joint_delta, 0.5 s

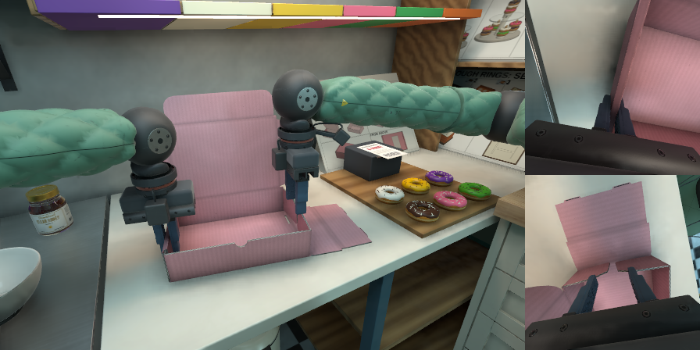R joints 82 46 -76 122 -91 99 5, 637 -141 75, 1 1 -100, -94 33 0, 52. L joints 100 41 -102 115 94 -82 53, 687 109 38, 0 0 -100, -34 -94 0, 8. Torso joints 565. Base. Camera 246 170 354, 78 -47 -40, -53 -85 -4

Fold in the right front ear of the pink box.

R494501495501493496501499 L500498501499501499495515 T499 B500500500
